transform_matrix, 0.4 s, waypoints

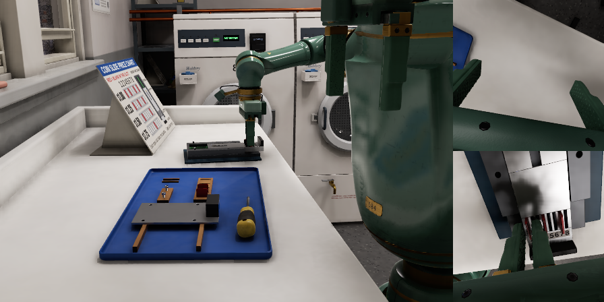R 263 -481 48, 0 0 -100, -13 -99 0, 10. L 370 293 286, 0 0 -100, 0 100 0, 110. Base. Camera 646 770 355, -23 -94 -25, -97 25 -2
right matrix: 0.991 -0.131 -0.003 0.263 -0.131 -0.991 0.002 -0.481 -0.003 -0.001 -1.000 0.048; gripper: 0.010
left matrix: -1.000 -0.002 0.002 0.370 -0.002 1.000 0.000 0.293 -0.002 0.000 -1.000 0.286; gripper: 0.110
base: 0.000 0.000 0.000

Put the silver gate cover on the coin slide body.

right matrix: 0.991 -0.131 0.001 0.262 -0.131 -0.991 -0.006 -0.481 0.002 0.006 -1.000 0.055
left matrix: -1.000 -0.002 0.003 0.370 -0.002 1.000 0.000 0.293 -0.003 0.000 -1.000 0.286
base: 0.000 0.000 0.001
